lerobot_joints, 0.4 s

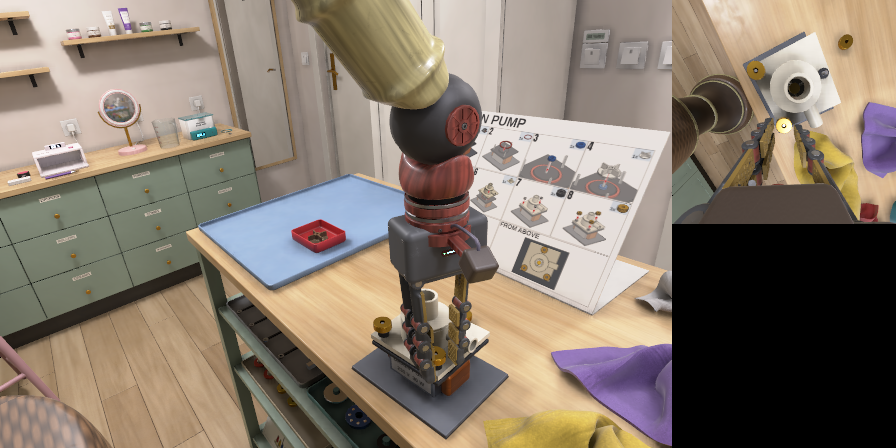R joints 14 11 33 100 0 35 -82, 529 -125 100, 1 0 -100, 93 -38 1, 32. Torso joints 255. Camera 209 -385 466, 54 73 -42, 77 -63 -11
{"j1.pos": 14.2, "j2.pos": 11.2, "j3.pos": 32.7, "j4.pos": 99.8, "j5.pos": 0.1, "j6.pos": 35.4, "j7.pos": -82.2, "grip.pos": 24, "t1.pos": 255.0}

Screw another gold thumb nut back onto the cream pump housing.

{"j1.pos": 14.1, "j2.pos": 12.2, "j3.pos": 32.5, "j4.pos": 98.5, "j5.pos": 0.4, "j6.pos": 36.1, "j7.pos": -130.9, "grip.pos": 13, "t1.pos": 255.0}
